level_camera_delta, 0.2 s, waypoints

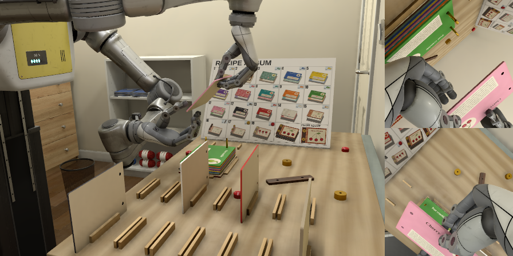R 73 112 909, -66 71 25, 70 70 -15, 0, tips 17 42 134, 25 57 136, 6 56 135, -12 53 131. L -14 187 901, 66 -71 -25, -70 -70 13, 27, tips 15 -29 134, 25 -72 136, 7 -73 135, -12 -73 131. Base. Camera 1198, -1 25 97, 100 4 0

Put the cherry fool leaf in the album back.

R491509502501500500500t498515494i497491496m500497498r500498499 L499500499500500500501t500500500r500500500 B500500500
